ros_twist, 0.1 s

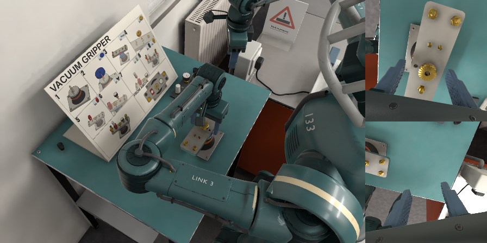R 416 -170 203, 0 0 -100, 57 -82 0, 50. L 375 25 98, 0 1 -100, 99 11 0, 68. Base. Camera 121 498 892, 33 -46 -82, -81 -59 1

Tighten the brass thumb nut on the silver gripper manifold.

right_twist: {linear: {x: 0.000, y: 0.000, z: 0.000}, angular: {x: 0.00, y: 0.00, z: 0.00}}
right_gripper: {position: 0.050}
left_twist: {linear: {x: 0.001, y: 0.000, z: -0.013}, angular: {x: 0.00, y: 0.00, z: 0.00}}
left_gripper: {position: 0.068}
cmd_vel: {linear: {x: 0.000, y: 0.000}, angular: {z: 0.00}}
